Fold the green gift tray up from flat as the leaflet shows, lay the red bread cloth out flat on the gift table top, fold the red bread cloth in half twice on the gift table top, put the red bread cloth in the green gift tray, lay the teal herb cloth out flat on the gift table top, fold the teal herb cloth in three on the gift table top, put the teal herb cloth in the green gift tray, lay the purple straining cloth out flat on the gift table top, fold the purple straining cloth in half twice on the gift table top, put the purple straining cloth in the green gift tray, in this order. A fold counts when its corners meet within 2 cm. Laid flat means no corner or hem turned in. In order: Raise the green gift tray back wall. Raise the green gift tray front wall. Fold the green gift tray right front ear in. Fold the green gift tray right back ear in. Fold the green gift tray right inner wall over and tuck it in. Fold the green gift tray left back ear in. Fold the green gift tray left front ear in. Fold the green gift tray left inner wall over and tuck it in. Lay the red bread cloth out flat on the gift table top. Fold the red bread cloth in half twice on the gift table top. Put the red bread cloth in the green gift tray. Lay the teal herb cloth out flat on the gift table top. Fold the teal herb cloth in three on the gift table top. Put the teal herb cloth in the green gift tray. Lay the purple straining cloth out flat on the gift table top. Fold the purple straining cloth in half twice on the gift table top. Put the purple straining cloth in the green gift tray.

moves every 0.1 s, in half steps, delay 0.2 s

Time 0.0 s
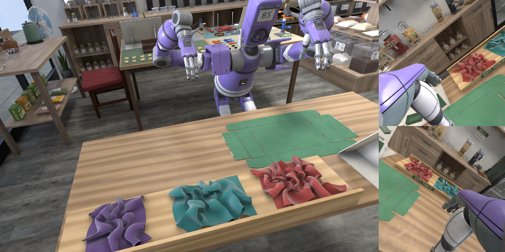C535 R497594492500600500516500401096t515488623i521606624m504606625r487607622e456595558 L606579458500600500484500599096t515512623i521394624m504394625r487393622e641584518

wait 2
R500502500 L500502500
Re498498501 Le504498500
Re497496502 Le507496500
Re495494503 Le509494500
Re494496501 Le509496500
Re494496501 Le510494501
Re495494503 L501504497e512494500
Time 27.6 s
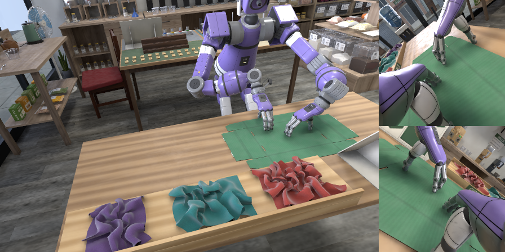C535 R580660483501600492519492402096t515488623i521606624m504606625r488606622e502630527 L613660463498600499599502516096t516508623i521394624m504394625r487393622e658615534

R501490497
R501490497t501500500
R500492496t500498499
R500492496t499497499
hold
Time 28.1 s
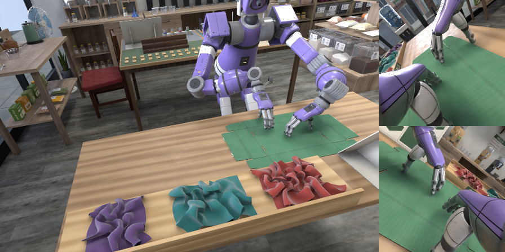C535 R580658483501600491519491402096t516491624i521606624m504606625r488606622e502629526 L613660463498600499599502516096t516508623i521394624m504394625r487393622e658615534

Lm500503501
hold
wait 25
R493486508 L503510501
R488474516 L501508502
R491480512
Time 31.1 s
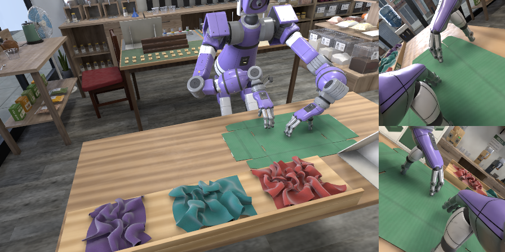C535 R580657483501600491519491402096t515488623i521606624m504606625r488606622e502629526 L613660463498600499599502516096t516508623i521394624m504394625r487393622e658615534

hold
R499500498
hold
Lm501503500
hold
hold
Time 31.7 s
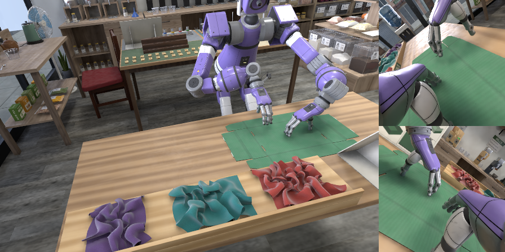C535 R579653485501600491519491402096t515488623i521606624m504606625r488606622e501628526 L613660463498600499599502516096t515508623i521394624m504394625r487393622e658615534

B493500500
Lm501503501 B480500500
Lt501500500 B464500500
Lt503500500 B452500500
Lm502503502 B446500500
B447500500
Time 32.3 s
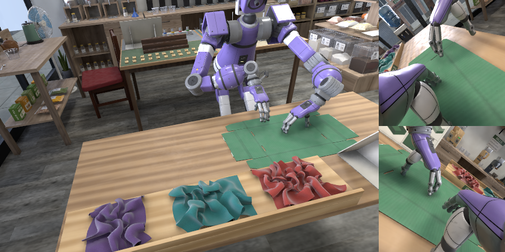C535 R577654492501600492519492402096t515488623i521606624m504606625r488606622e500628533 L612660469498600499599502516096t514508623i521394624m503394624r487393622e656614541

Lt502500500m503502502 B456500500
Lt500503500 B468500499
Lt499504500 B483500499
hold
L502510496
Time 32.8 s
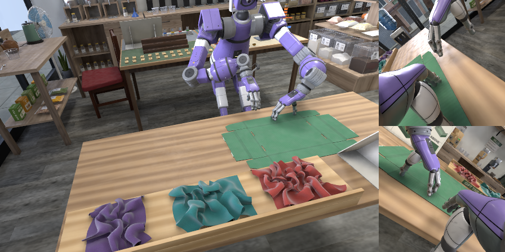C535 R573653518501600491519491402096t515488623i521606624m504606625r488606622e496628558 L608660496498600499599502516096t517509623i521394624m504393626r487393622e652615566

Lm501502500
Lm499502500
hold
Lm498503501
hold
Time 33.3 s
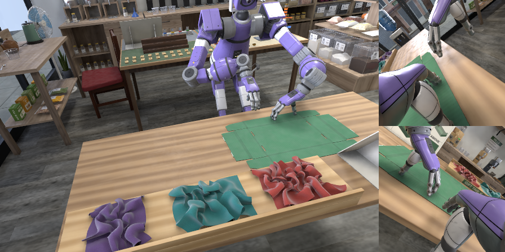C535 R573653518501600491519491402096t515488623i521606624m504606625r488606622e495628559 L607660496498600499599502515096t515512623i521394624m507393625r487393622e652615567

Lt499500500m497503501
hold
L500500500500500500500m497503501
Lm496503501
hold
L499502498t501500500m498500500
hold
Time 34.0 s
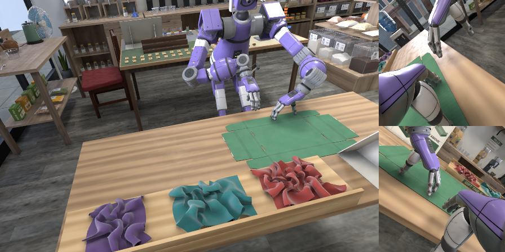C535 R573653518501600491519491402096t515488623i521606624m504606625r488606622e495628559 L607660496497600499599503515096t515512623i521394624m504395626r487393622e653615567

hold
R484492488 L514482497500486500500m500499500
R468484477 L528462493500470500500m500498500
R464480472 L532450491500464500500m501499500
R463480471 L533452493502464499500
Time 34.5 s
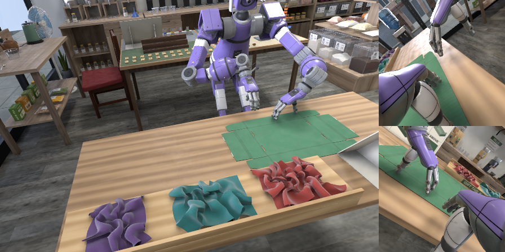C535 R571652516501600491519491402096t515488623i521606624m504606625r488606622e494627559 L609658496498600499598503522096t515512623i521394624m503395626r487393622e654615568

R463482471 L535472494502466499500
R464484470 L539490496502466499500
R465486467 L541498500502466499500
R468490463503500501500 L541498500502464499500
R468496461504502500500 L541498500502464499500
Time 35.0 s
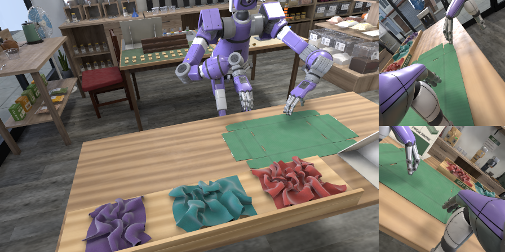C535 R562648509501600491519491402096t515488623i521606624m504606625r488606622e487622560 L618650494499600500587501550096t515512623i521394624m503394626r487393622e663613573

R470502460504502500500 L540498498502466499500
R469502458505502501500e490480494 L543500499502466499500
R471502457505500501500 L543498499502466499500
R472502456505500501500 L541498500503466498500
R471504457 L540498498503466498500
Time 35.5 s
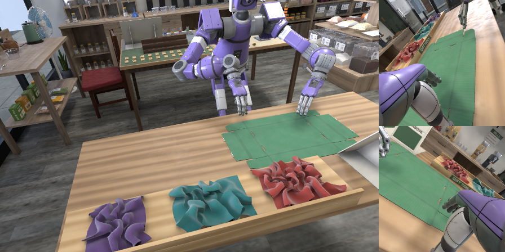C535 R552646498501600496518496402096t515488623i521606624m504606625r488606622e483618559 L630649494499600501564499577096t515512623i521394624m503394626r487393622e669614579

R470502455504502500500 L542498497502464499500
R470504455505502501500 L543498499502464499500
R471504457505502501500 L543498499502466499500e516492512
R472502459 L543498499503466498500
R472502459503500501500 L541496500502466496500
